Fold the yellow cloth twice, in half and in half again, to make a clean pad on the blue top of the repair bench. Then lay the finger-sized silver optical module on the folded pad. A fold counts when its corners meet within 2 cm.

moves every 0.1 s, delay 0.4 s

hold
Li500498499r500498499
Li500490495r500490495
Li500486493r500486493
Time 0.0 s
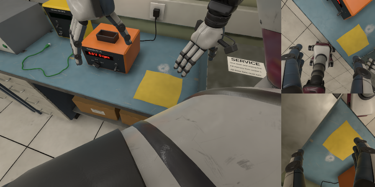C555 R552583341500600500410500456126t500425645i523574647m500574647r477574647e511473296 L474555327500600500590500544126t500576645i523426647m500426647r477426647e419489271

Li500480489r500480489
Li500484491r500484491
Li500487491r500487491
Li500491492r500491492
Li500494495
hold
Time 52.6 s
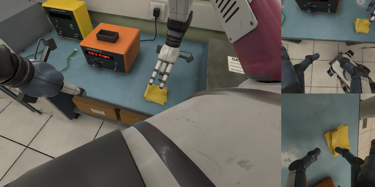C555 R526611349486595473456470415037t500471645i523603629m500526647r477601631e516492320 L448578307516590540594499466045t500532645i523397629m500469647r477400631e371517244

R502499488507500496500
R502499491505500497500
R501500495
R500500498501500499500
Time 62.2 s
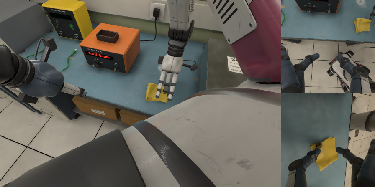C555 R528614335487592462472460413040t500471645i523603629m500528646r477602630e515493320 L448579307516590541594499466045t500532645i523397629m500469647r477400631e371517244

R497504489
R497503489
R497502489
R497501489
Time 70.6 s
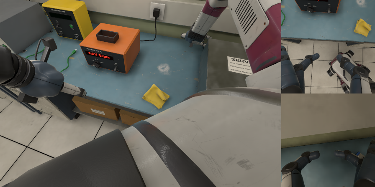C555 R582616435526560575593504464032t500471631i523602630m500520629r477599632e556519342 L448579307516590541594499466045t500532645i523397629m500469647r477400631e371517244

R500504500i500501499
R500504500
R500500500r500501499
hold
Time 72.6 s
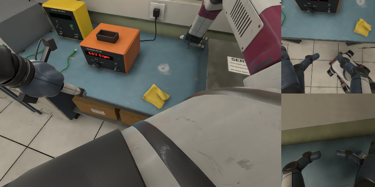C555 R579619434527561575593503464032t500474629i523603629m500524630r477602630e553521342 L448579307516590541594499466045t500532645i523397629m500469647r477400631e371517244

R477501497r500503495
R477501496r500504494
R477501496r500504493
R478501496r500505493
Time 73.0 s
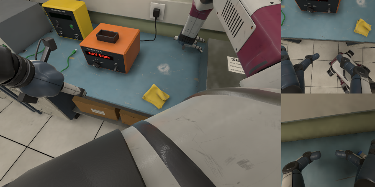C555 R570619433527561575593503464032t500474629i523603629m500524630r477603629e546520342 L448579307516590541594499466045t500532645i523397629m500469647r477400631e371517244

R479501497r500505492
R482501498r500506491
R485501498r500506491
R489501499r500505492
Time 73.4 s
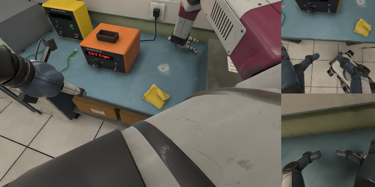C555 R560619431527560575593503464032t500474629i523603629m500524630r477604627e537520341 L448579307516590541594499466045t500532645i523397629m500469647r477400631e371517244

R493501499r500504493
Rr500503494
R499500500r500503495
Rr500502495
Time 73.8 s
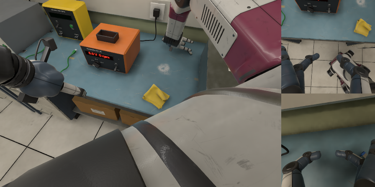C555 R553619430526561575593503464032t500474629i523603629m500524630r477608624e530520339 L448579307516590541594499466045t500532645i523397629m500469647r477400631e371517244

Rr500502495
Rr500502496
Rr500498501
R500496500t500502499i500499501m500497499r500494506
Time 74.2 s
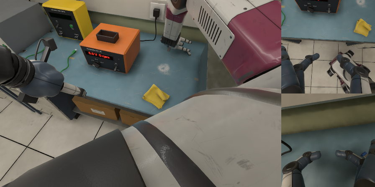C555 R551620430526561575593504464032t500474629i523603629m500524630r477609622e528521339 L448579307516590541594499466045t500532645i523397629m500469647r477400631e371517244

R500492500t500505498i500495505m500492497r500491509
R500491500t500508497i500494505m500488496r500490509
R501492500i500494505r500491507
R502494499497498499500t500498501i500504496m500504502r500504496
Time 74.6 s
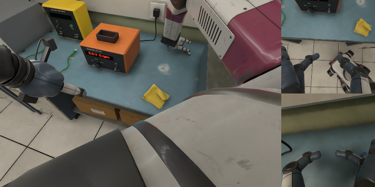C555 R551620430526561575593504464032t500474629i523603629m500524630r477609623e528521339 L448579307516590541594499466045t500532645i523397629m500469647r477400631e371517244

R505498497494497498500t500496502i500508493m500508504r500509492
R507499496491496497500i500509492
R509499495488494497500
R510499494486493497500r500504496
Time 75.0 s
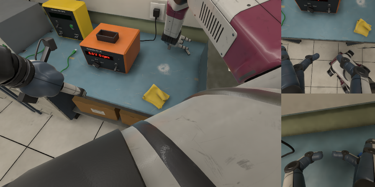C555 R551616430526560575593504464017t500480627i523595635m500514627r477595636e528518338 L448579307516590541594499466045t500532645i523397629m500469647r477400631e371517244

R512500493485492497500r500503497
R511501493485492497500r500503497
R512501493485491497500
R512500494485490498500
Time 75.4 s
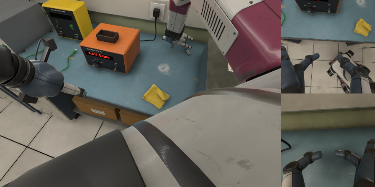C555 R553616428524569569595496471027t500476629i523600631m500522631r477600631e529515337 L448579307516590541594499466045t500532645i523397629m500469647r477400631e371517244

R512500494484490499500e508502502
R511501493485490499500
R511502493485490499500
R512502494485490500500e510511505
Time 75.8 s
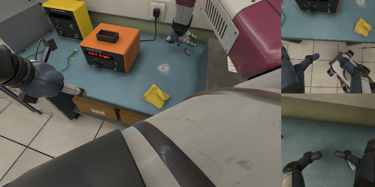C555 R558616424519581555598487485028t500476629i523600631m500522631r477600631e531513337 L448579307516590541594499466045t500532645i523397629m500469647r477400631e371517244

R511503494485489500500e508515505
R511503494486489501500e510517506
R510503494486489502500
R510503495487489502500
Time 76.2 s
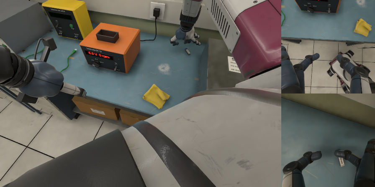C555 R563616421514591538599484503029t500476629i523600631m500522631r477600631e536514339 L448578307516590541594499466045t500532645i523397629m500469647r477400631e371517244

R510503496488490502500
R509505495489491502500e516523505
R508506495491492502500e513522504
R509507494494494502500
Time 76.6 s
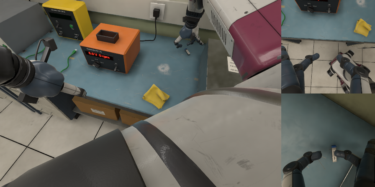C555 R567618418507598519597488522028t500476629i523600631m500522631r477600631e540522341 L448579307516590541594499466045t500532645i523397629m500469647r477400631e371517244

R510508494496497502500
R506505496
R503502498
hold
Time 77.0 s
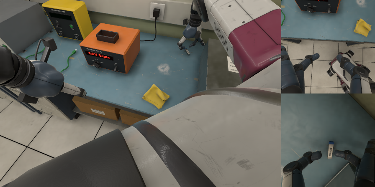C555 R571620416503600504593496536028t500476629i523600631m500522631r477600631e547530343 L448579307516590541594499466045t500532645i523397629m500469647r477400631e371517244

hold
hold
R499502501
R498504502
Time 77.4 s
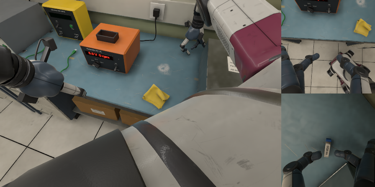C555 R574622414501600501592499539028t500476629i523600631m500522631r477600631e550532344 L448579307516590541594499466045t500532645i523397629m500469647r477400631e371517244

R499505501
R499505501
R498504502
R498504502
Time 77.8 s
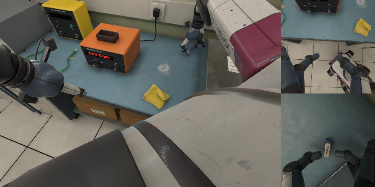C555 R574622414501600501592499539028t500476629i523600631m500522631r477600631e550533344 L448579307516590541594499466045t500532645i523397629m500469647r477400631e371517244

R499505501
R500505500
R500505500
R500505500
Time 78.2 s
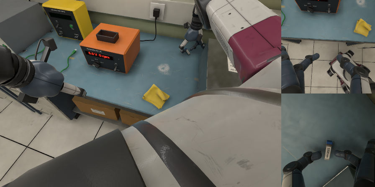C555 R573624414501600501592499539028t500476629i523600631m500522631r477600631e551535344 L448579307516590541594499466045t500532645i523397629m500469647r477400631e371517244

R500505500
R500505500
R500500500
hold
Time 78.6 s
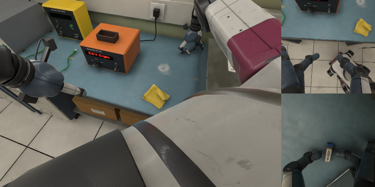C555 R573626415501600501592499539028t500476629i523600631m500522631r477600631e551537344 L448579307516590541594499466045t500532645i523397629m500469647r477400631e371517244

hold
hold
hold
hold
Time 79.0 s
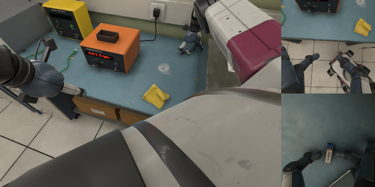C555 R573627415501600501592499539028t500476628i523600631m500522631r477600631e551538344 L448579307516590541594499466045t500532645i523397629m500469647r477400631e371517244

Rt500505500i500502498m500495500r500502498
hold
R500501500m500495500
Rt500503500m500495500
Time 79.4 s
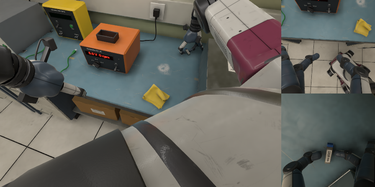C555 R573627415501600501592499539029t500476629i523600631m500522631r477600631e551538344 L448579307516590541594499466045t500532645i523397629m500469647r477400631e371517244

Rt500502500m500495500
Rt500502500m500495500
R501501500t500503500m500495500
Rt500504500m500495500
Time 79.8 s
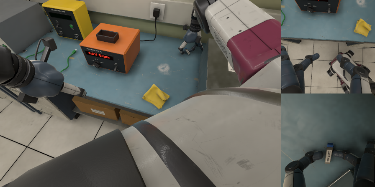C555 R573627415501600501592499539020t500480629i523600632m500518631r477600632e551538344 L448579307516590541594499466045t500532645i523397629m500469647r477400631e371517244

Rt500504500m500495500
Rt500500499m500498498
R500502500t500501498i500499500m500495496r500499500
Ri500497503r500497503
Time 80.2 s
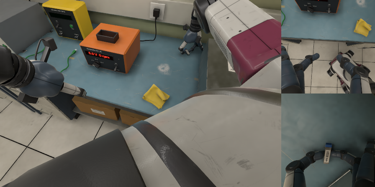C555 R573627415501600501592499539013t500482629i523600632m500513631r477599632e551538344 L448579307516590541594499466045t500532645i523397629m500469647r477400631e371517244

Rt500503499i500495504m500494498r500495504
R499500500i500495504m500495499r500495504
hold
Ri500494504r500494504
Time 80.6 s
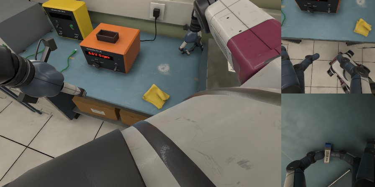C555 R573627415501600501592499539011t500483628i523599632m500511630r477599632e551538344 L448579307516590541594499466045t500532645i523397629m500469647r477400631e371517244

hold
R500499500500500500500
R499496500i500493505m500495497r500493505
R496491498499499501500
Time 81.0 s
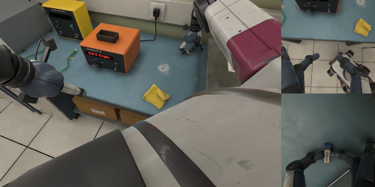C555 R573627415502600501592498539010t500483628i523597634m500511631r477597634e551537344 L448579307516590541594499466045t500532645i523397629m500469647r477400631e371517244

R493487496i500493504r500493504
R486484493500498500500
R479481489501496500500
R471480483501494499500i500496502r500496502
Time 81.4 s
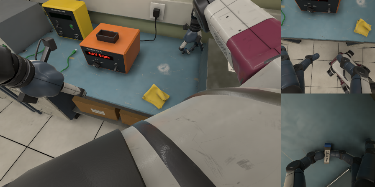C555 R573626415503600501592497539010t500483628i523593637m500511631r477593637e550536344 L448579307516590541594499466045t500532645i523397629m500469647r477400631e371517244

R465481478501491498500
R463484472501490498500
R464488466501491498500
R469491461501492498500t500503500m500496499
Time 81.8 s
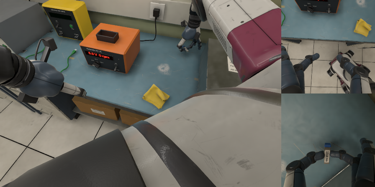C555 R567619412502600502591498542010t500483628i523586641m500511631r477586641e544527343 L448579307516590540594499466045t500532645i523397629m500469647r477400631e371517244

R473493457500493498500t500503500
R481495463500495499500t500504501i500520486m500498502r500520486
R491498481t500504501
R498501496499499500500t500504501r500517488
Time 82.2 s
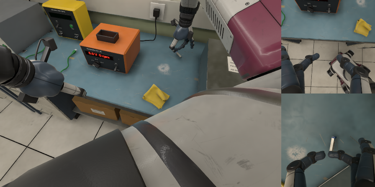C555 R552613400504600505584494554004t500485628i523583643m500507628r477583643e528510335 L448579307516590540594499466045t500532645i523397629m500469647r477400631e371517244

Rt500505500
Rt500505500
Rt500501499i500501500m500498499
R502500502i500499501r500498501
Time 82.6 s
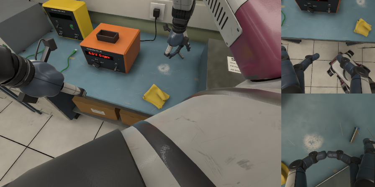C555 R544610387505600507580492560000t500488628i523596635m500505630r477596634e520499328 L448579308516590541594499466045t500532645i523397629m500469647r477400631e371517244

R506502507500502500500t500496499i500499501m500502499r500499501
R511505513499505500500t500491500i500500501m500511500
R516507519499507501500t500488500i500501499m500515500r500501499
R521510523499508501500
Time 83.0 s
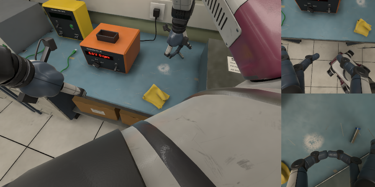C555 R544611387505600506580492560000t500491630i523602629m500506631r477603629e520500328 L448579307516590541594499466045t500532645i523397629m500469647r477400631e371517244

R523513525499509501500
R522515525499508501500i500503497
R519515523500506501500i500503498
R516513518501504500500
